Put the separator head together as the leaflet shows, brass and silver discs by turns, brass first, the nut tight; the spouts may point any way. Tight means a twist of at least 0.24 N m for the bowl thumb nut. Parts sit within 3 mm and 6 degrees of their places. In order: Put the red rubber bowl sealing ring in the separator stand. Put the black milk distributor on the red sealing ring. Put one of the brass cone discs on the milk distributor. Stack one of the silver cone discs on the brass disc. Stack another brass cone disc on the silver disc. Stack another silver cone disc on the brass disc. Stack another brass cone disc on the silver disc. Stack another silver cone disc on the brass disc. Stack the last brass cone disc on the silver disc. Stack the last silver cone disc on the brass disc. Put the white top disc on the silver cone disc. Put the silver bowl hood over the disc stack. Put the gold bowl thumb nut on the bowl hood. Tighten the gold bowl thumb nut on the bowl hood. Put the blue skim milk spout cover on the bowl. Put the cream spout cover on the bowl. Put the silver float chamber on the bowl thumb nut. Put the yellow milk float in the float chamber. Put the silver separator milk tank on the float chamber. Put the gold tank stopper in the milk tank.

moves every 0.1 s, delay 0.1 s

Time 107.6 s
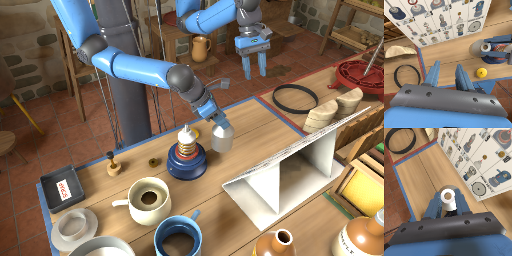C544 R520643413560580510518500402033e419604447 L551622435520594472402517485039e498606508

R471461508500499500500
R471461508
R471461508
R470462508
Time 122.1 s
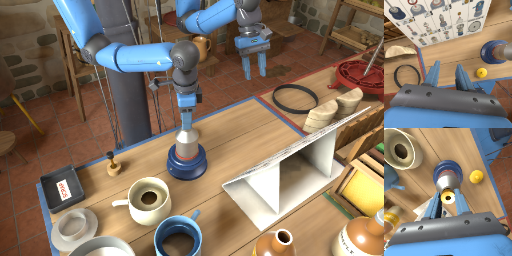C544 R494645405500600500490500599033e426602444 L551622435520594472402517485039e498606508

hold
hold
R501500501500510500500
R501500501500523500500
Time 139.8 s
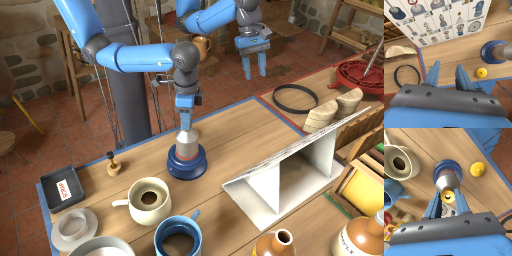C544 R494645405500600500543500590033e426601444 L551622435520594472403517485039e498606508

R499501501500555500500
R499501501500555500500
R499501501500554500500
R499501501500554500500
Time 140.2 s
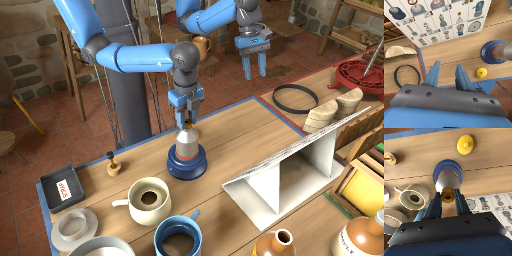C544 R494645405500600500593500537033e426602444 L551622435520594472403517485039e498606508

R499501501501554500500
R499501501501554500500
R499501501500554500500
R499501501500554500500
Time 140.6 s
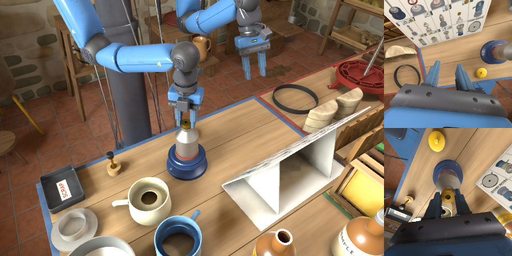C544 R494645405500600500590500457033e426602444 L551622435520594472403517485039e498606508

R500501501500555500500
R500501501500555500500
R500501501500554500500
R500501501500552500500
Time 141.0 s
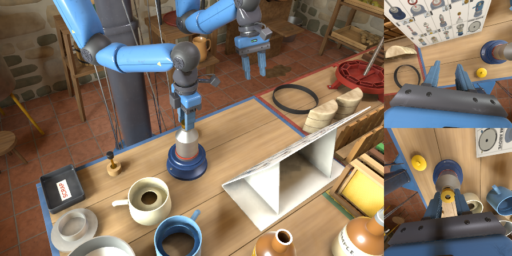C544 R494645405500600500518500402033e426602444 L551622435520594472403517485039e498606508

R500501501500543500500
R500501500500531500515
R500501500500516500509
hold
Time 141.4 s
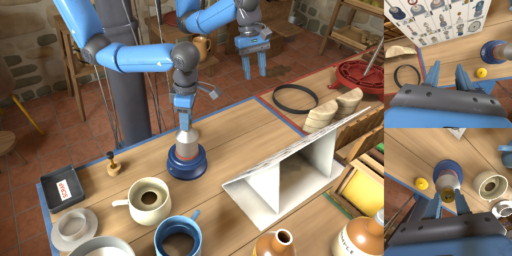C544 R494646405500600500470500404038e426602444 L551622435520594472403517485039e498606508

hold
hold
hold
R500499501500498500500
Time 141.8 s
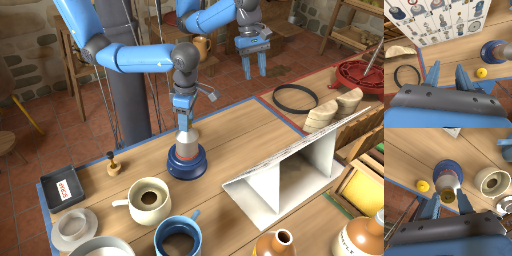C544 R494646405500600500470500405042e426602444 L551622435520594472403517485039e498606508

R500499501500489500500
R500500500500476500500
R500500500500462500500
R500500500500451500500
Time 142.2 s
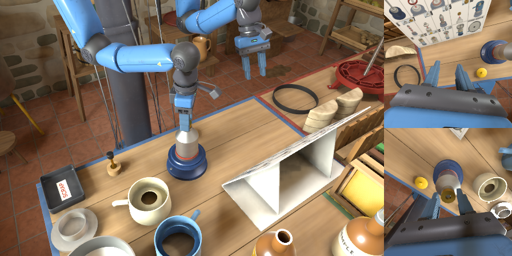C544 R494646405500600500496500400042e426602444 L551622435520594472403517485039e498606508

R500500500500447500500
R500500500500446500500
R500499500500446500500
R500499500500446500500
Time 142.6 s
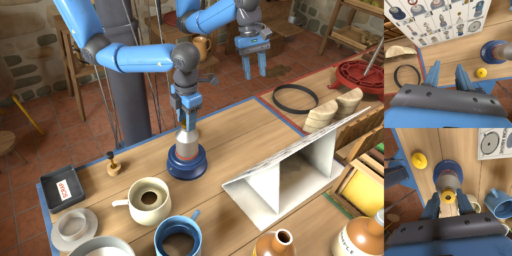C544 R494646405500600500570500429042e426602444 L551622435520594472403517485039e498606508

R500500500500446500500
R499500500500446500500
R499500500500446500500
R500500500500446500500
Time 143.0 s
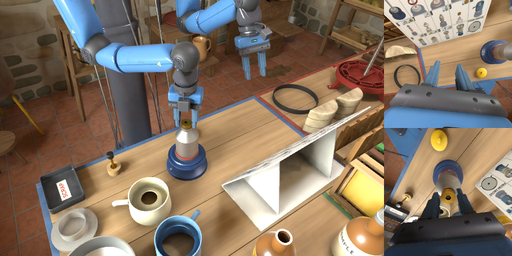C544 R494646405500600500600500504042e426602444 L551622435520594472403517485039e498606508

R500499500500446500500
R500499500500446500500
R500500500500446500500
R500500500500446501500
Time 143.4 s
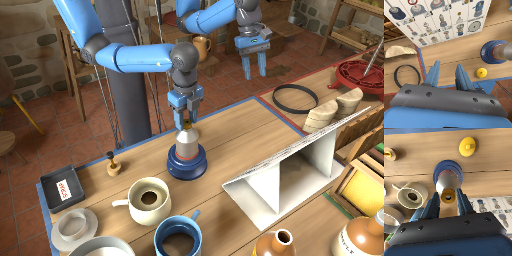C544 R494646405500600500564500577042e426602444 L551622435520594472403517485039e498606508

R500500500500446501500
R500500500500446500500
R500500501500446500500
R500499501500445500500
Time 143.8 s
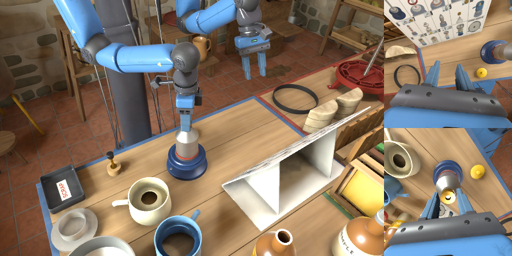C544 R494646405500600500487500599042e426602444 L551622435520594472403517485039e498606508

R500499500500445500500
R500500500500446500500
R500500500500446500500
R500500500500446500500
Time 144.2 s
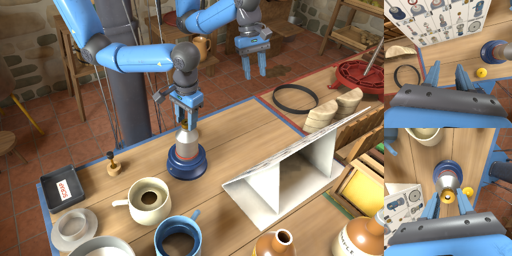C544 R494646405500600500417500556042e426602444 L551622435520594472403517485039e498606508

R500500500500446500500
R499500500500446500500
R499499500500446500500
R500500500500448500500
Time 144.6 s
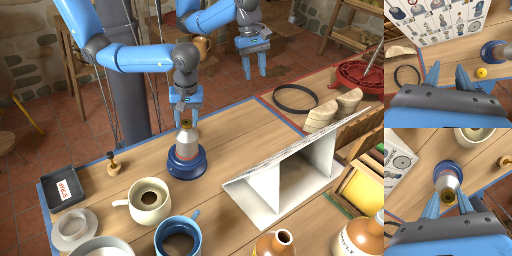C544 R494646405500600500406500466042e426602444 L551622435520594472403517485039e498606508

R500500500500457500500
R500500500500469500500
R500500500500484500500
hold
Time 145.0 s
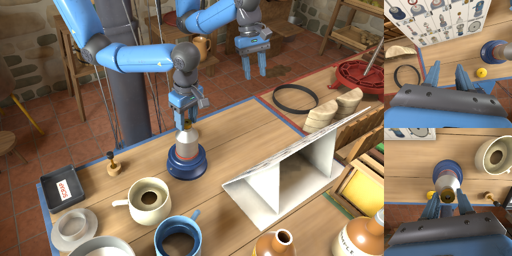C544 R494646405500600500431500427042e426602444 L551622435520594472403517485039e498606508

hold
R500499501500500499460
R500499501500500500460
R500500500500500500460
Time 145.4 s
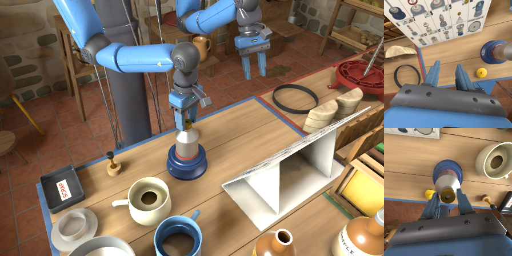C544 R494646405500600500433500426042e426602444 L551622435520594472403517485039e498606508

R500500500500500500462
R500500500
hold
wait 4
R500500500500512500500
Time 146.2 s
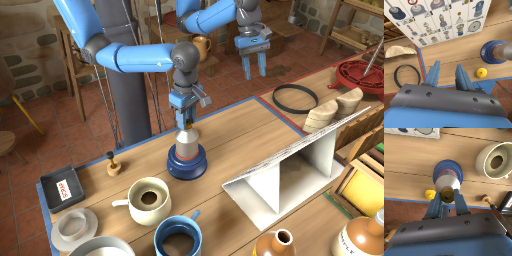C544 R494646405500600500432500426031e426602444 L551622435520594472403517485039e498606508

R500500500500525500500
R500500500500538500500
R500500500500549500500
R500500500500553500500
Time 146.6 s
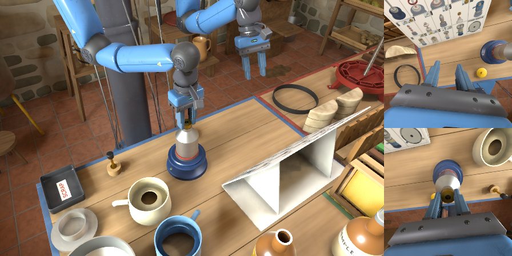C544 R494646405500600500407500463031e426602444 L551622435520594472403517485039e498606508

R499500500500554500500
R499500500500554500500
R499500500500554500500
R499500500500555500500
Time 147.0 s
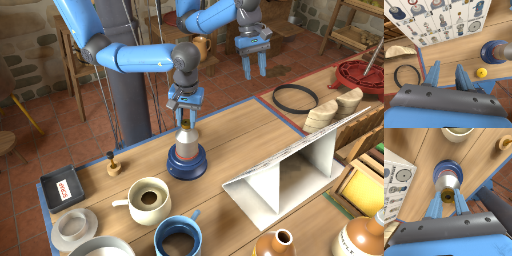C544 R494646405500600500415500553031e426602444 L551622435520594472402517485039e498606508

R499500500500555500500
R499500500500554500500
R499500500500554500500
R499500500500554500500
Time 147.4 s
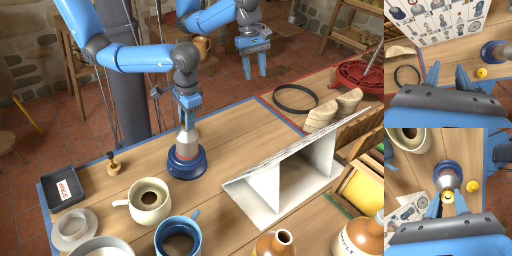C544 R494646405500600500483500599031e426601444 L551622435520594472402517485039e498606508

R499500500500554500500
R499500500500554500500
R499500501500555500500
R499500501500555500500
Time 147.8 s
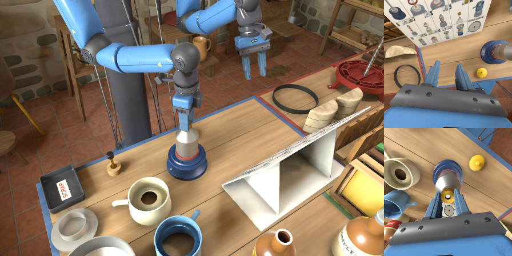C544 R494646405500600500553500585031e426601444 L551622435520594472403517485039e498606508

R499500501500554500500
R499500501500554500500
R499500501500554500500
R499500501500554500500
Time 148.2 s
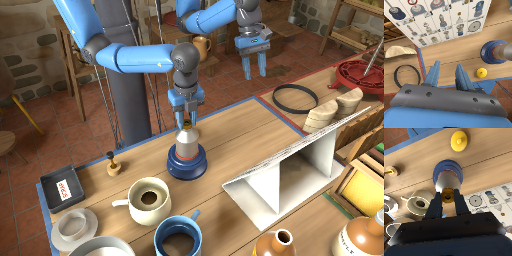C544 R494646405500600500598500518031e426602444 L551622435520594472403517485039e498606508

R499500501500554500500
R499500501500554500500
R499500501500554500500
R500500501500554500500
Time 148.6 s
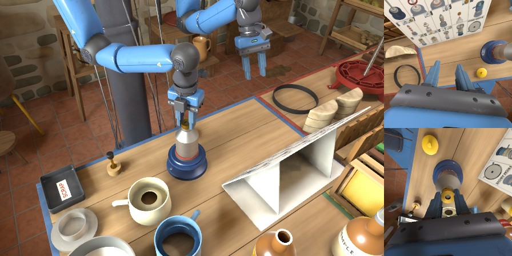C544 R494646405500600500579500439031e426602444 L551622435520594472403517485039e498606508

R500500501500555500500
R500500501500554500500
R500500501500552500500
R500500501500543500500
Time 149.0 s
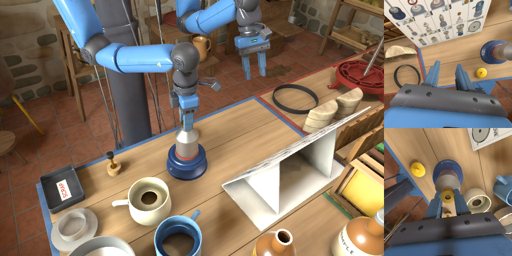C544 R494646405500600500499500400031e426602444 L551622435520594472403517485039e498606508

R500500500500531500514
R500500500500516500511
R500500500500505500500
hold
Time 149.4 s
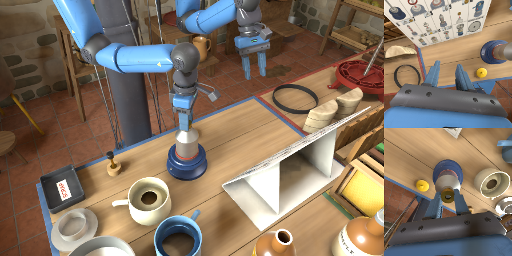C544 R494646405500600500470500405036e426602444 L551622435520594472403517485039e498606508

hold
hold
R500499500500498500500
R500499500500489500500
